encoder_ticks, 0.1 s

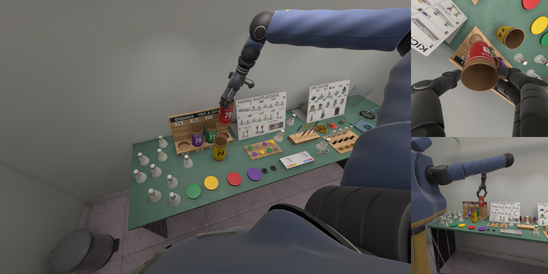R joints 117 60 -113 112 -71 11 12, 741 -358 362, 17 19 -97, -65 76 3, 72, tips 0 -48 177, 15 46 178, -15 47 178. Torso joints 782. Base. Camera 131 -32 815, 63 -20 -75, -30 -95 0
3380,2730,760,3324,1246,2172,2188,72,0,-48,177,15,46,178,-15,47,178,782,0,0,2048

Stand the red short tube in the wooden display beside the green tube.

3337,2733,747,3310,1282,2132,2167,57,0,-37,175,15,38,177,-15,38,177,780,0,0,2048
